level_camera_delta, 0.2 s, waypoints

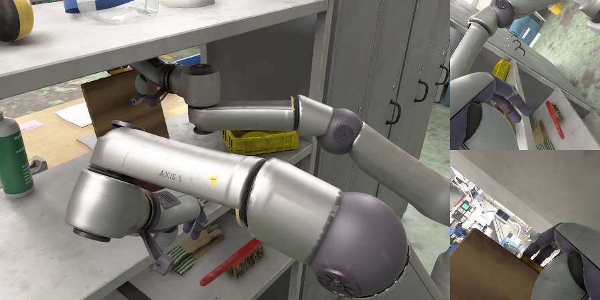R -242 334 953, -58 64 50, -49 -77 42, 74, tips 17 6 137, 27 97 138, 6 97 138, -16 97 134. L -83 482 556, -12 94 33, -65 18 -74, 60, tips 16 -13 137, 26 -89 138, 5 -90 138, -15 -90 134. Camera 1554, 0 47 88, 100 0 0

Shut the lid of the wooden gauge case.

R503499497500500500498t500503500i500497500m500497500r500497500 L500500500500500500501t500500500i500500500m500499500r500500500
